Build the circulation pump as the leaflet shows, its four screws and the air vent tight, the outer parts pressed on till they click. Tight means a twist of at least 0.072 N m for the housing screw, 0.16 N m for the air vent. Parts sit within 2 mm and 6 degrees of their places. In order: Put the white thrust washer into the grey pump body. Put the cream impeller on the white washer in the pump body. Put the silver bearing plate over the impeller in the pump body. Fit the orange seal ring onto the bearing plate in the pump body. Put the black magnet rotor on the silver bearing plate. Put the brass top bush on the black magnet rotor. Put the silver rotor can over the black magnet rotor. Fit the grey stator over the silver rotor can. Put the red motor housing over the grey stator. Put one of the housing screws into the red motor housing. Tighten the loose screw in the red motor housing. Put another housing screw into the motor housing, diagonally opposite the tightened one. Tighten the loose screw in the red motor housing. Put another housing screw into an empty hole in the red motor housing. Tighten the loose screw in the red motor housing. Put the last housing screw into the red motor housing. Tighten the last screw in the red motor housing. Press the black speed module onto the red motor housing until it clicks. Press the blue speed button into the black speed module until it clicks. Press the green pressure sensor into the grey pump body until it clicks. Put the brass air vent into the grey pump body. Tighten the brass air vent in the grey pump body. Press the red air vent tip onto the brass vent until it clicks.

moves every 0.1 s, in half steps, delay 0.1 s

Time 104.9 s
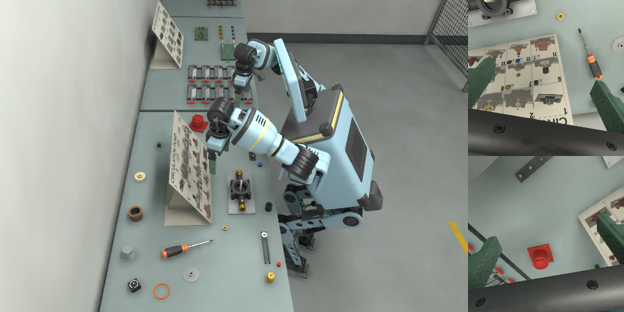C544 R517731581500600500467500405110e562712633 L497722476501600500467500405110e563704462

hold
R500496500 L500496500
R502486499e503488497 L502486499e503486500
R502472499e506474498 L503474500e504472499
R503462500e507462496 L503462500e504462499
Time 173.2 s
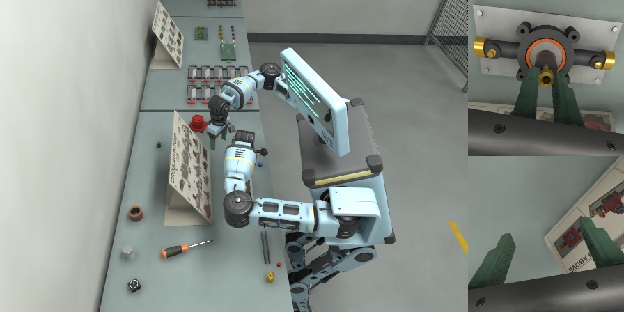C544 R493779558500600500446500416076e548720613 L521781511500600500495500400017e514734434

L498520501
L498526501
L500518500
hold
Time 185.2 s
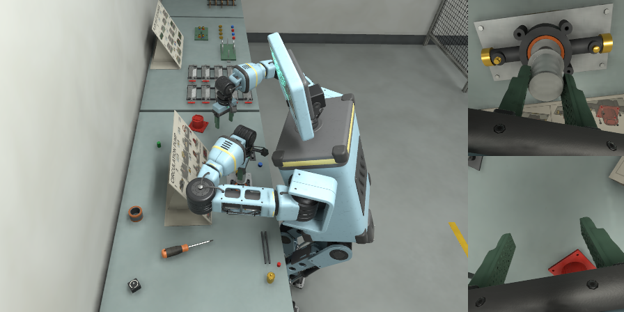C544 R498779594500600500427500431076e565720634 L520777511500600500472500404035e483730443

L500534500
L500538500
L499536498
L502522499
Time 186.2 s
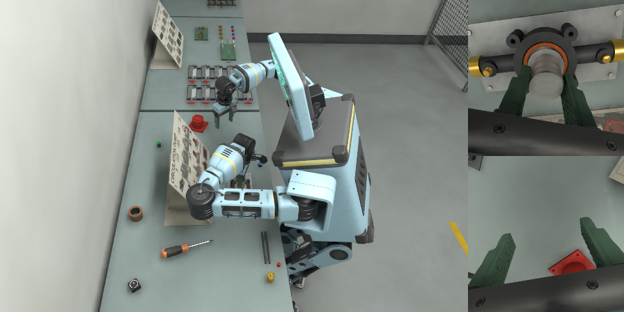C544 R498779594500600500427500431076e565720634 L520787511500600500472500404035e484736442

L500508500500502500500
hold
hold
hold
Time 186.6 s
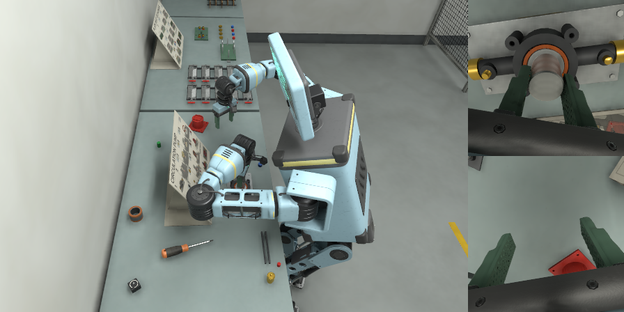C544 R498779594500600500427500431076e565720634 L520788511500600500471500404035e484737442

hold
L500502500500500500510
L500502500500500500506
hold
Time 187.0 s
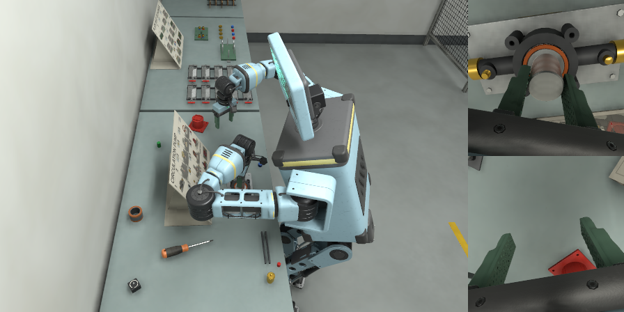C544 R498779594500600500427500431076e565720634 L520788511500600500471500404041e484737442

hold
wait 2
L500460500500494500500
L497420497500486497500e496450495
L489408481499472493500
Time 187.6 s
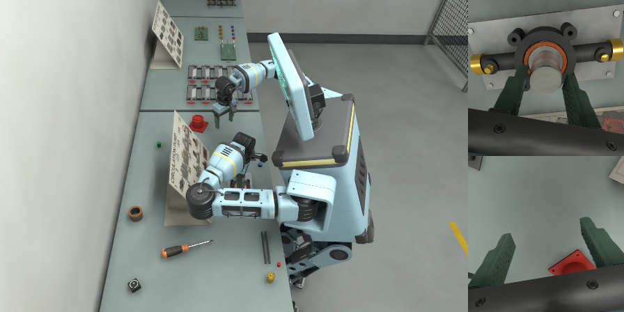C544 R498779594500600500427500431076e565720634 L520782510500600500474500403041e484735442

L476418460498458491529
L462436438499450490500
L451454421499450490500
L446466412501450492500
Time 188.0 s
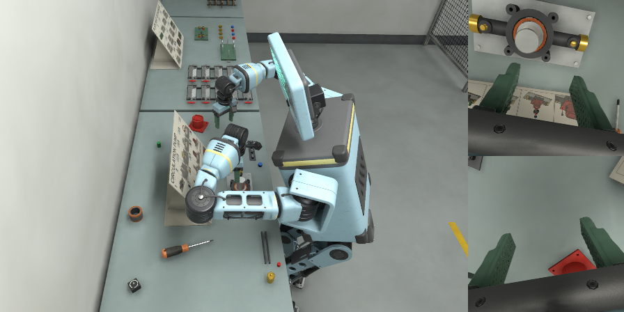C544 R498779595500600500427500431076e565720634 L514766500507600501506500400065e484726431

L446472412502450490500
L443478412502450490500
L443484412503450492500
L441490411503450492500
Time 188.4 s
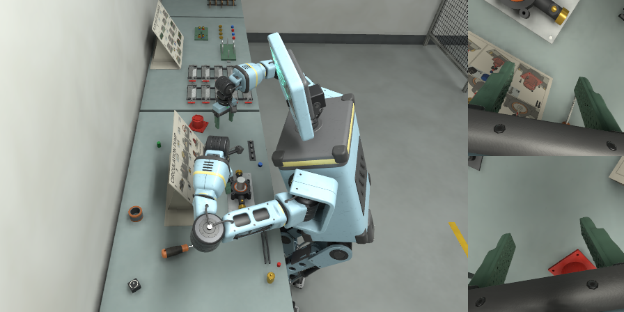C544 R498779594500600500427500431076e565720634 L501760481512599507543500410070e491725405

L441494411503450492500e561502408
L441502411503452495500e563500420
L440508412505452496500e563502430
L437514414506450495500
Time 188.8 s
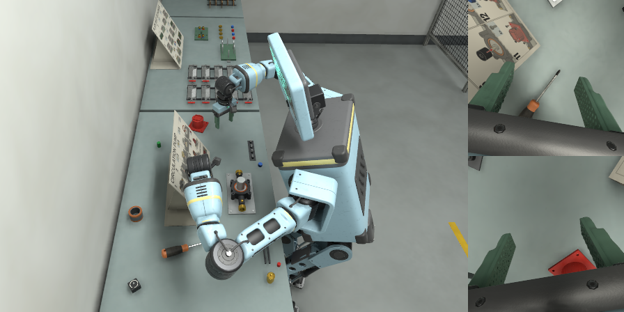C544 R498779594500600500427500431076e565720634 L488760461514598515574500432070e504726384

L432520421506450495500
L419524451507450496500
L401528483509450498500
L393532502507450499500
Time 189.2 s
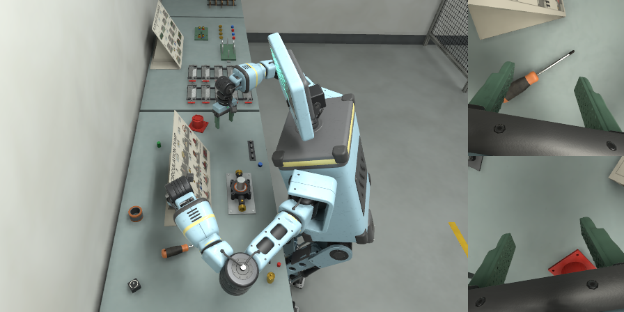C544 R498779594500600500427500431076e565720634 L472764448510596526594500466070e514728374

L393534510507450499500
L394536515508450501500
L394540515510450502500e466510534
L395544513508450503500
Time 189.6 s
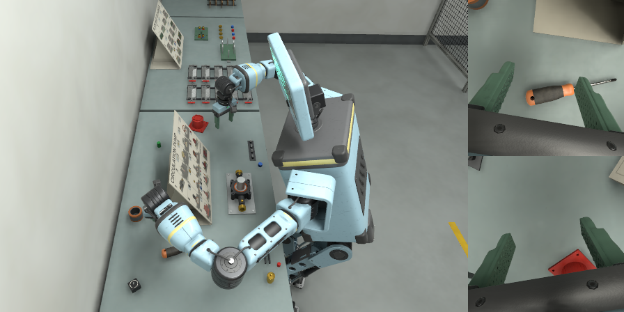C544 R498779594500600500427500431076e565720634 L448772450500594534600499503070e508731380

L395546513508450503500
L395550513507450505500
L399548518508452506500
L415544536507462505500
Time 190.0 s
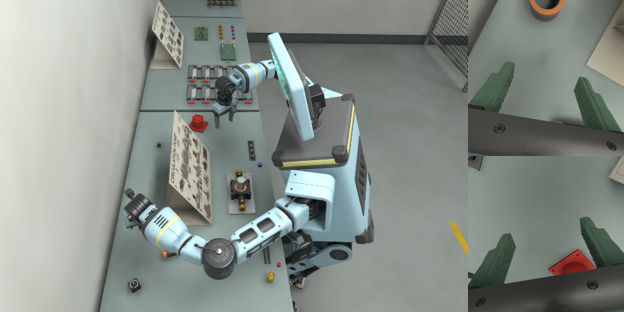C544 R498779594500600500427500431076e565720634 L425782452484592537592499540070e500735389

L430534560504472505500
L457520585501484504500e464504568
L482508595e471498562
L494506582e478502551
